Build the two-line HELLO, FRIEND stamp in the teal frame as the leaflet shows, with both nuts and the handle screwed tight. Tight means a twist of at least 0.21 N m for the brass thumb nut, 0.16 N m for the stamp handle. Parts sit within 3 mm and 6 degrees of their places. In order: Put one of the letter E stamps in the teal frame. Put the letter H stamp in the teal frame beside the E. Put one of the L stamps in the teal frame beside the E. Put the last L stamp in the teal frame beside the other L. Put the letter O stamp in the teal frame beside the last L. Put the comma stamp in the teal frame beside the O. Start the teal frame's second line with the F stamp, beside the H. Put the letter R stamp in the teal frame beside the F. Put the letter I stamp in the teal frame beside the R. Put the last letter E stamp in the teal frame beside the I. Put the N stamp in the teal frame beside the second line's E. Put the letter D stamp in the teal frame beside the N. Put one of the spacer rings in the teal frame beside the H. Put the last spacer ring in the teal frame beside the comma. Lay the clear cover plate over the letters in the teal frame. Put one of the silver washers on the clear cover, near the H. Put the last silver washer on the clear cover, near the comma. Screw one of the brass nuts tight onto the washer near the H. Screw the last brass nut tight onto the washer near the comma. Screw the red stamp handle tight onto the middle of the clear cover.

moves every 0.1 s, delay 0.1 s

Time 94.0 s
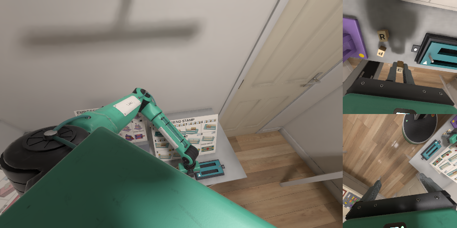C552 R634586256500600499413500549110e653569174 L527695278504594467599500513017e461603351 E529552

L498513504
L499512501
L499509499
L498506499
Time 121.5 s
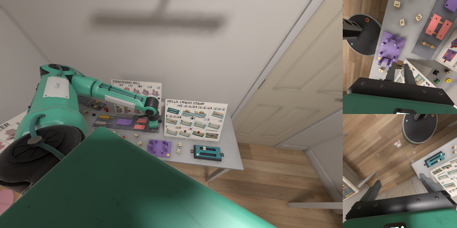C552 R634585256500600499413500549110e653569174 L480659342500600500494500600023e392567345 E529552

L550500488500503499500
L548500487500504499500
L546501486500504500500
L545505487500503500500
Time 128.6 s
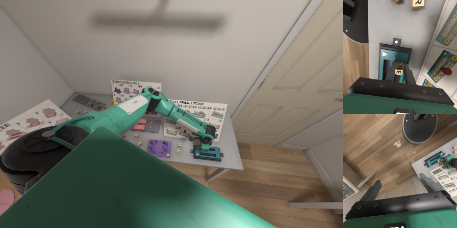C552 R634586256500600499413500549110e652569174 L555697326500600500513500599023e474600349 E529552

L499502500
L499501500
hold
hold
hold
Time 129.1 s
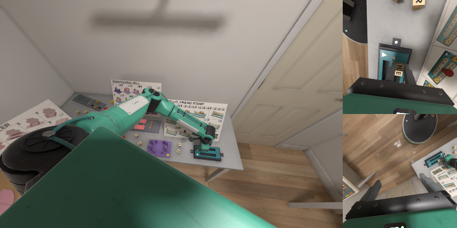C552 R634586256500600499413500549110e653569174 L555699326500600500513500599023e475601349 E529552

hold
L499499500501500500514
L499500499501500500507
hold
L499500499
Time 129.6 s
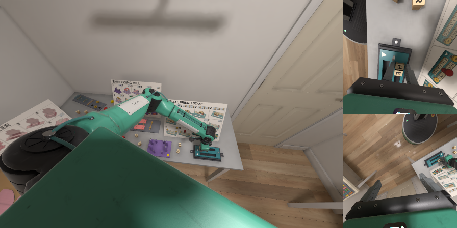C552 R634586256500600499413500549110e653569174 L555699326500600500513500599030e475601349 E529552

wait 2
L499491498
L498482498
L493471500500502500500
L486464501500504500500
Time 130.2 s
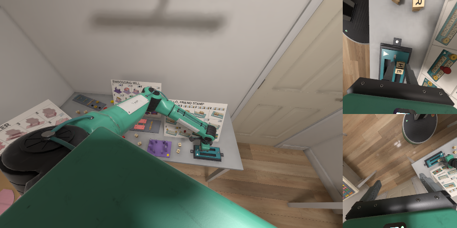C552 R634586256500600499413500549110e652569174 L555695325500600501513499599030e474599350 E529552

L474464502500507500500e477476516
L462469502500510500510e468475516
L456472503499511500500e462476515
L455473504499512500500
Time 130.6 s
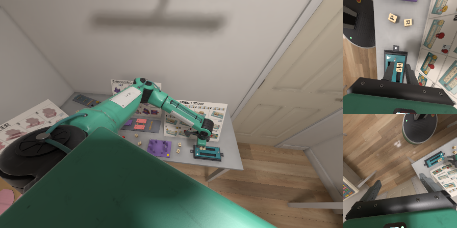C552 R634586256500600499413500549110e652569174 L545681326500600501523499597040e464589356 E529552

L454476503500512501500
L453478502500512501500
L452481502500513500500
L452482503500513500500e455478500
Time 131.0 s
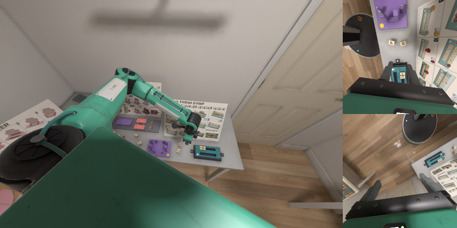C552 R634585256500600499413500549110e653569174 L524669328500600500542500591040e441578360 E529552

L451486504500513501500e455479498
L450489506500513501500e453482494
L447495505499513500500e448486489
L446497505499513500500e447486485
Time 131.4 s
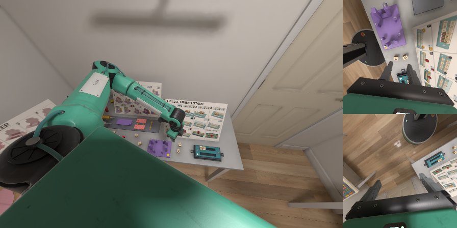C552 R634585256500600499413500549110e653569174 L506664330500600501557499582040e426572359 E529552

L445498505500513500500e447486481
L446498504500513500500
L448498504500513500500
L449499505500513501500
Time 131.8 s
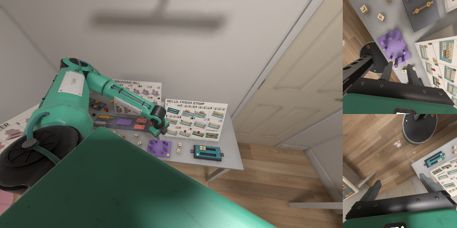C552 R634585256500600499413500549110e653569174 L483663332501600500571499570040e402565351 E529552

L449501504500513501500e451497464
L449504502500513500500
L448508502501513500500
L450512503501512500500
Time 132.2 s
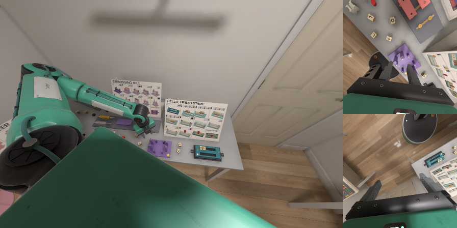C552 R634585256500600499413500549110e653569174 L462664334500600500584500555040e381563336 E529552

L452516503500511501500
L454521501500510501500
L457526502500510500500
L460529502500509500500
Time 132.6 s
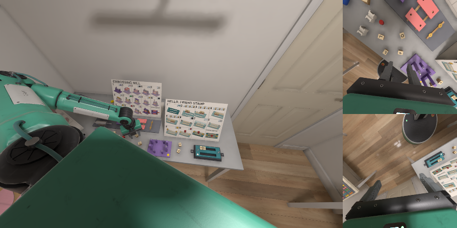C552 R634585257500600499413500549110e653569174 L442671336500600500592500540040e368561322 E529552

L463531503500508500500
L465532503501507500500
L470529502501506500500
L476523501500506500500
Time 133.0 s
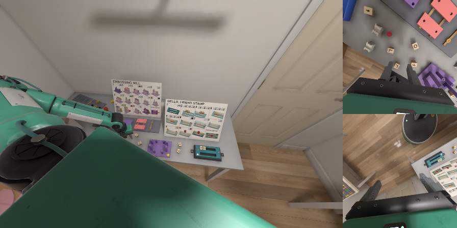C552 R634585257500600499413500549110e653569174 L426684337500600500596500529040e365562318 E529552

L481516501500504500500e501505500
L485511501500503500500e500504499
L492506501e501503500
L497501501
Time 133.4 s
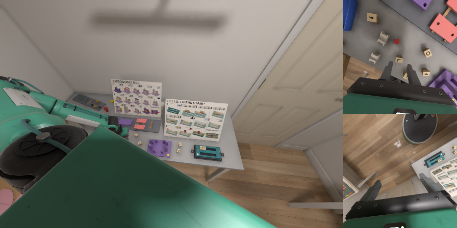C552 R634585257500600499413500549110e654569174 L417692338500600500598500522040e365562318 E529552

hold
hold
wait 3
L501500498
hold
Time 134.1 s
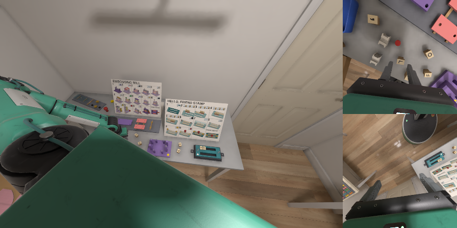C552 R634585257500600499413500549110e654570174 L416693339500600500598500522040e366563318 E529552

hold
hold
L501502499501500500496
L502505500
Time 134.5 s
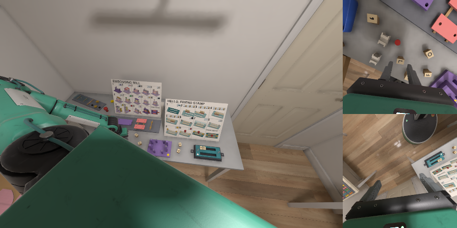C552 R634585257500600499413500549110e654570174 L417693338500600500598500522039e366563318 E529552

L502509500500500500500
L502511500
L500510500
L500509500
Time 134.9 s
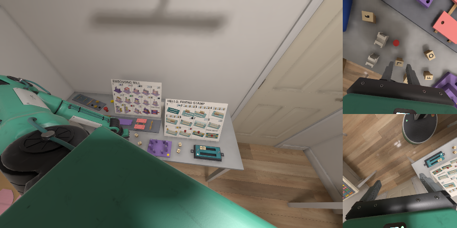C552 R634585257500600499413500549110e654570174 L417697339500600500598500522036e368565321 E529552

L500507500
L500505500
hold
hold
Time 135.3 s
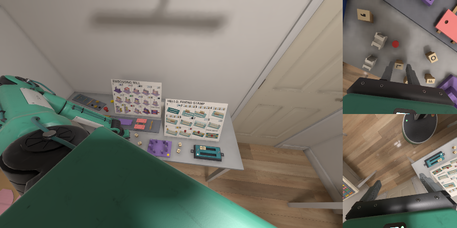C552 R634585257500600499413500549110e654569174 L417700339500600500598500522036e370567323 E529552

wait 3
L499499499
L498499499500500500464
L498499499
hold
hold
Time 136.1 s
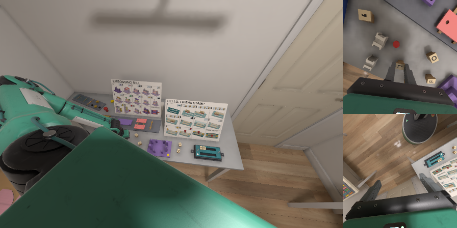C552 R634585257500600499413500549110e654569174 L417700339500600500598500522023e370566323 E529552

hold
hold
L500491500
L500481500
L502471499
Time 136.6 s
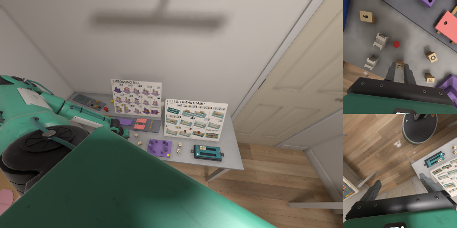C552 R634585256500600499413500549110e653569174 L417697339500600500598500522023e369566322 E529552

L505464497500499500500
L514461496500496500500
L525462496500494500500
L534466498500493500500
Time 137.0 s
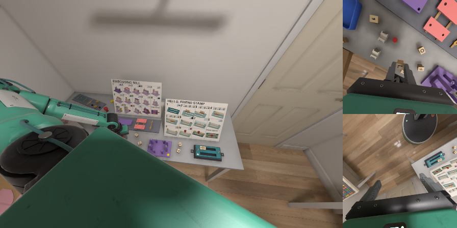C552 R634585257500600499413500549110e654570175 L423681338500600500596500527023e363560313 E529552

L539469499500492500500
L541471497500492500500
L541471495500492500500
L542474495500491500500
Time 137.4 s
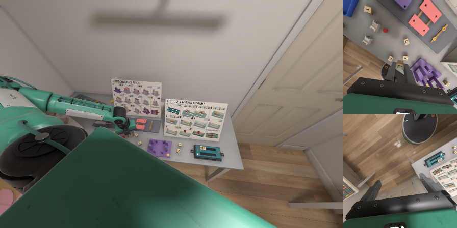C552 R634585257500600499413500549110e653570175 L438669337500600501593500536023e364560316 E529552

L545477496500490500500
L546482495500489500500
L546486494499488500500
L548490493499488500500
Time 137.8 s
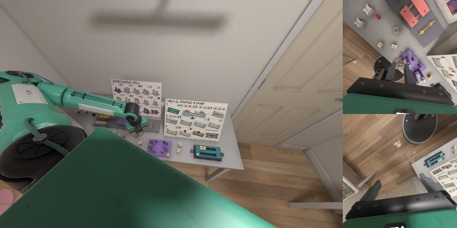C552 R634585257500600499413500549110e653570175 L457661335500600501587500550023e372564327 E529552

L550494494500488500500
L549497494500488499500
L547498494500487499500e545513531
L546499494500487499500
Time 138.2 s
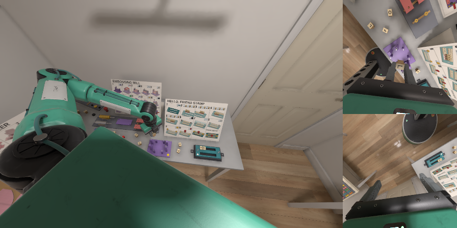C552 R634585256500600499413500549110e653569174 L477658333500600500576500565023e388570342 E529552

L546499495500487500500
L547500495500488500500
L548499496501488500500
L549502495500488499500e552514516
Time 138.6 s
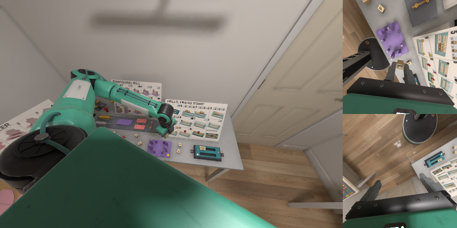C552 R634586256500600499413500549110e653569174 L498659331500600500563500578023e408577352 E529552

L549506493500488499500
L550509493500488500500
L550511493500488500500
L549514494500489499500
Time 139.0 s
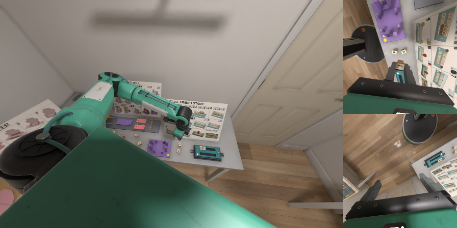C552 R634585256500600499413500549110e653569174 L519662328499600500547501588023e431584357 E529552

L548516495501490499500
L544519496501490499500e547517495
L541521496500490499500e544516493
L541523495500491499500e542518489
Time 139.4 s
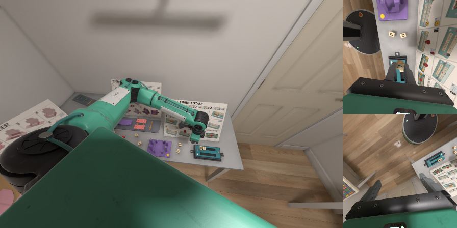C552 R634585256500600499413500549110e653569174 L539669326500600500533500594023e451592356 E529552

L542524495500491499500
L542523495501491499500
L540523496501491500500
L533522498501493500500
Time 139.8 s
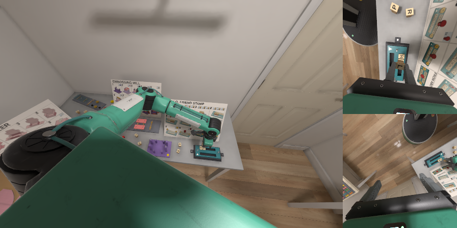C552 R634585256500600499413500549110e653569174 L557680324500600500520500598023e469600351 E529552

L523522499500495499500
L510519500
L501515500
L498508500
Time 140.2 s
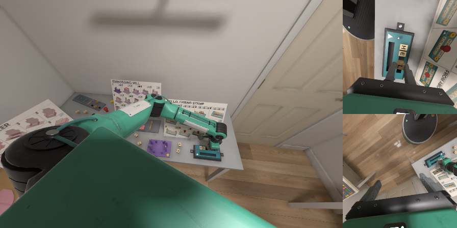C552 R633585256500600499413500549110e652569174 L566689324500600500514500599023e479606344 E529552

hold
hold
hold
hold
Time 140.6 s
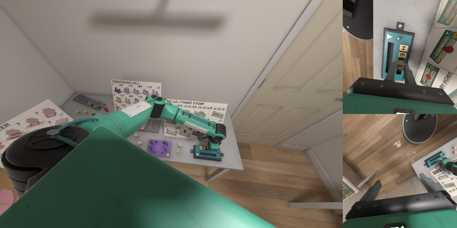C552 R634585256500600499413500549110e653569174 L566690323500600500514500599023e479607344 E529552

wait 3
L498499500
L497499501
hold
hold
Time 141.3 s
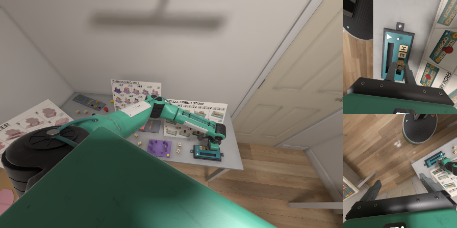C552 R634585256500600499413500549110e652569174 L566690324500600500514500599023e479607344 E529552

hold
L498501500
L498504501500499500500
L496506502
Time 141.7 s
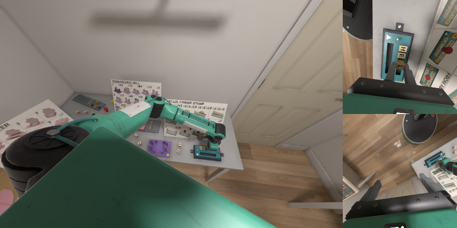C552 R634585256500600499413500549110e652569174 L565691324500600500514500599023e479607344 E529552

L496505502
L496504502
L497502501
L498501500
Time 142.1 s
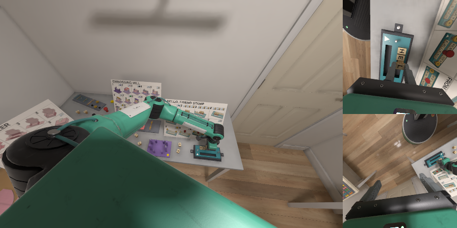C552 R634585256500600499413500549110e653569174 L564693325500600500513500599023e478608343 E529552

hold
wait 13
L499500499499500500500
L500501498498500500500e504499499
L500502497498500500500
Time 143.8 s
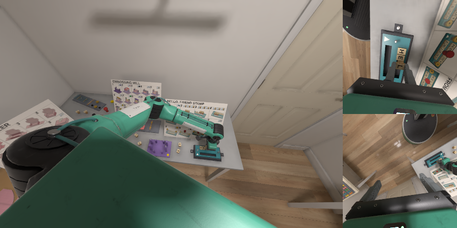C552 R634585256500600499413500549110e653569174 L564693325500600499513501599023e478608344 E529552

L500504497498500500500
L499505498
L499502499
L499500499
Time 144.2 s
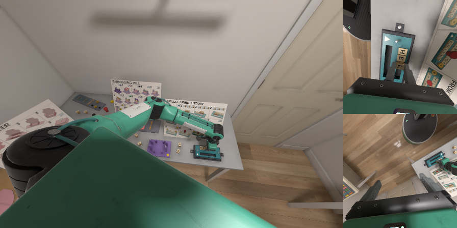C552 R634585256500600499413500549110e652569174 L565695324499600497513503599023e478608343 E529552

hold
hold
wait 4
L499501499
L500502499
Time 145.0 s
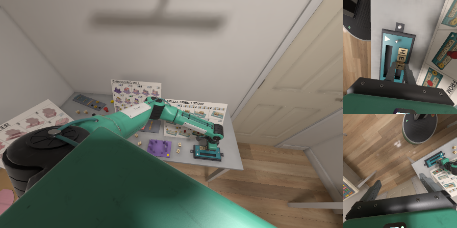C552 R634585256500600499413500549110e653569174 L565696324499600497513503599023e479609343 E529552

L500504500
L499505500
L498504500
L497503500
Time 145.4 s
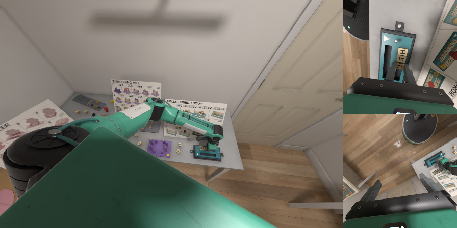C552 R634585256500600499413500549110e652569174 L565697324499600497513503599023e479609342 E529552

L496501500
L497500500
hold
hold
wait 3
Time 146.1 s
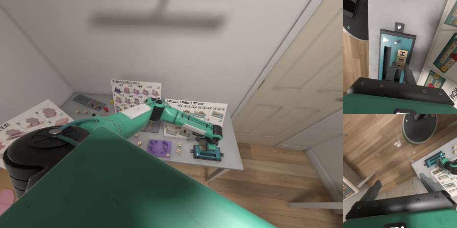C552 R634585256500600499413500549110e652569174 L564698325499600497513503599023e478610342 E529552

L498499500500500500514
L498499500500500500507
hold
hold
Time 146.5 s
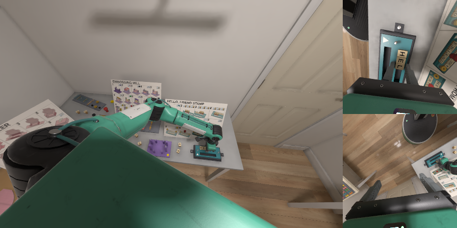C552 R634585256500600499413500549110e653569174 L564698325499600497513503599030e478610342 E529552

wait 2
L498491500501500499500
L497481500502499499500
L493472501502497500500
L488468501502493500500
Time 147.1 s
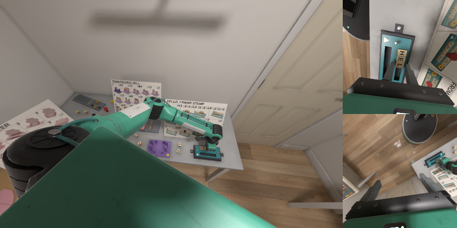C552 R634585256500600499413500549110e652569174 L564695325500600498513502599030e477608343 E529552

L480471501501488500500e482487513
L472478499500485500510
L469481499500483501500
L469483499500482501500
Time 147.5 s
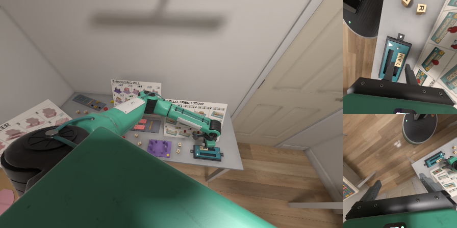C552 R634586256500600499413500549110e652569174 L556683325500600500497500600033e469604349 E529552

L470483500500482500500
L470484500500482500500
L471484500500482500500
L471483500500482500500
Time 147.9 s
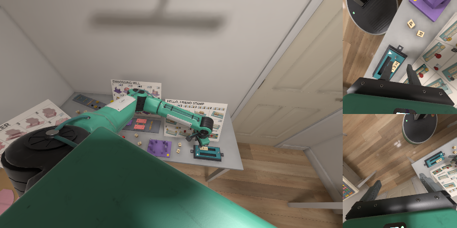C552 R634586256500600499413500549110e653569174 L544676325500600500471500596040e456603351 E529552

L470483499499482500500
L470483499499482500500e472493503
L469485500500482501500
L469487500500482501500
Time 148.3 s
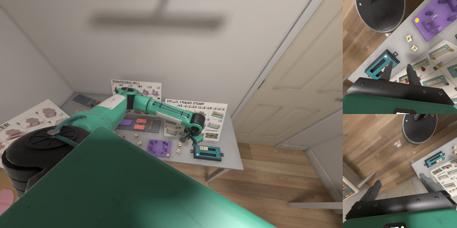C552 R634585256500600499413500549110e653569174 L532669325500600500446500584040e443601353 E529552

L469490500500482500500
L469491500500483500500
L470492500500483500500
L471493500500482500500
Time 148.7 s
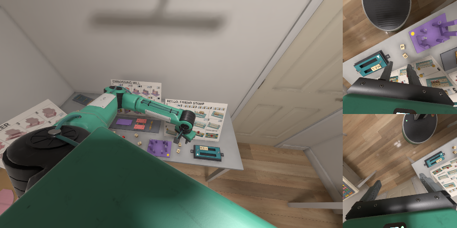C552 R634585256500600499413500549110e653569174 L519664326500600500426500567040e430599352 E529552

L472494499500482500500
L472494499500482500500
L471495499499482500500
L470496500500482500500
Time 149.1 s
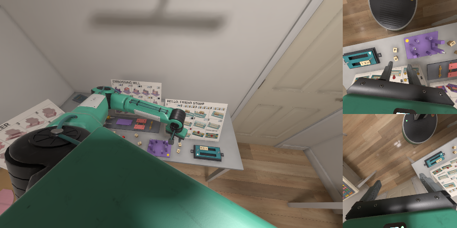C552 R634585256500600499413500549110e653569174 L508661326500600500411500545040e418597349 E529552

L471497500500482500500e472490492
L472499500500482500500
L472499500500482500500
L472499500500482501500
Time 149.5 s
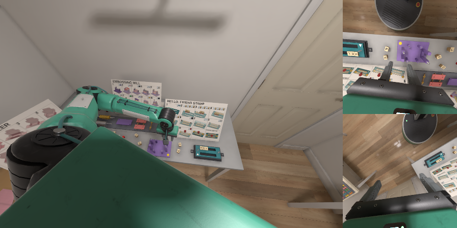C552 R634585256500600499413500549110e653569174 L496660326500600500402500520040e405594345 E529552

L472499499500483501500
L473499499500483500500
L473499499500482500500
L476499501500483500500
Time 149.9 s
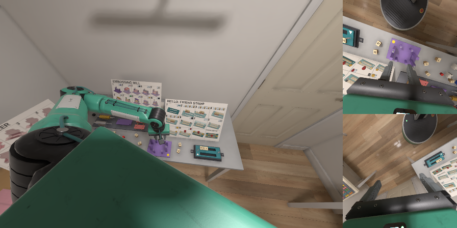C552 R634585256500600499413500549110e653569174 L484660326500600500400500494040e394590340 E529552

L485499501500489500500
hold
L499500499
hold
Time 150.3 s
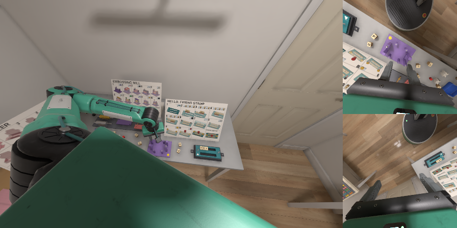C552 R634585256500600499413500549110e653569174 L478660327500600500403500478040e388586336 E529552

hold
hold
hold
L499500499
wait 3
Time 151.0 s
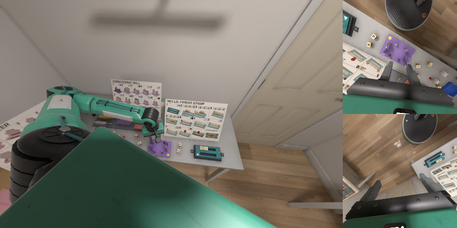C552 R634585256500600499413500549110e653569174 L478660327500600500402499478040e387587336 E529552

L488499499500493500500
L477500499500485500500
L472501500500482500500
L472501500500482499500
